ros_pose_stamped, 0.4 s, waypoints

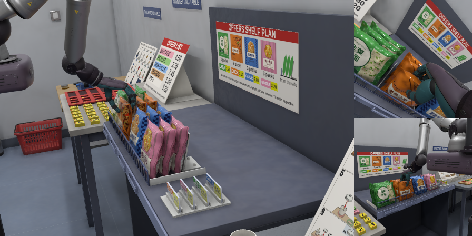R 438 57 117, 18 -2 -98, 98 3 18, 30, tips 15 28 124, 20 72 125, 4 72 125, -13 73 122, -27 81 110. Base. Camera 196 -1439 527, 27 92 -30, 95 -31 -8
pose: {position: {x: 0.4383, y: 0.0570, z: 0.1175}, orientation: {x: 0.695, y: 0.713, z: 0.058, w: 0.073}}
gripper: {position: 0.0297}
thumb: {thumb_x: 0.0151, thumb_y: 0.0275, thumb_z: 0.1238}
index: {index_x: 0.0202, index_y: 0.0719, index_z: 0.1252}
middle: {middle_x: 0.0041, middle_y: 0.0725, middle_z: 0.1246}
ring: {ring_x: -0.0130, ring_y: 0.0730, ring_z: 0.1217}
little: {little_x: -0.0275, little_y: 0.0809, little_z: 0.1096}
base: {forward: 0.0000, left: 0.0000, turn_left: 0.000}

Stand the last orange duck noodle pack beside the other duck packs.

pose: {position: {x: 0.4348, y: 0.0571, z: 0.1168}, orientation: {x: 0.695, y: 0.713, z: 0.058, w: 0.072}}
gripper: {position: 0.0368}
thumb: {thumb_x: 0.0151, thumb_y: 0.0225, thumb_z: 0.1239}
index: {index_x: 0.0202, index_y: 0.0764, index_z: 0.1253}
middle: {middle_x: 0.0039, middle_y: 0.0769, middle_z: 0.1248}
ring: {ring_x: -0.0130, ring_y: 0.0774, ring_z: 0.1219}
little: {little_x: -0.0275, little_y: 0.0849, little_z: 0.1096}
base: {forward: 0.0001, left: -0.0001, turn_left: 0.000}
